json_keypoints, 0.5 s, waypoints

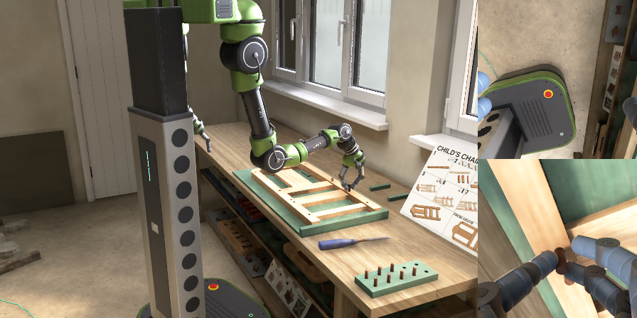R 565 -297 60, -3 5 -100, -83 55 6, 7, tips 0 -8 145, 12 20 147, -12 11 146. L 276 400 114, -1 0 -100, 94 -35 -1, 111, tips 0 65 146, 12 -63 147, -12 -63 147. Base. Camera -853 -1361 774, 59 74 -32, 78 -63 -3
{"right": {"points": [569.2, -303.3, 180.0, 576.1, -304.6, 59.5, 554.1, -289.9, 61.0], "thumb": [0.0, -8.1, 145.5], "index": [11.5, 20.1, 146.6], "middle": [-11.5, 10.9, 146.5]}, "left": {"points": [276.6, 399.9, 234.3, 337.3, 377.3, 113.9, 214.8, 423.6, 114.7], "thumb": [0.0, 64.9, 145.6], "index": [11.5, -63.1, 146.7], "middle": [-11.5, -63.2, 146.8]}, "base": [0.0, 0.0, 0.000]}

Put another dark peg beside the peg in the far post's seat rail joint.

{"right": {"points": [568.7, -303.2, 170.5, 573.0, -302.7, 50.1, 556.4, -291.6, 51.2], "thumb": [0.0, -3.6, 143.7], "index": [11.5, 20.8, 146.7], "middle": [-11.5, 5.0, 144.5]}, "left": {"points": [276.6, 399.6, 234.4, 337.3, 377.1, 114.0, 214.8, 423.3, 114.8], "thumb": [0.0, 64.9, 145.7], "index": [11.5, -63.3, 147.0], "middle": [-11.5, -62.9, 146.5]}, "base": [0.1, -0.2, 0.000]}
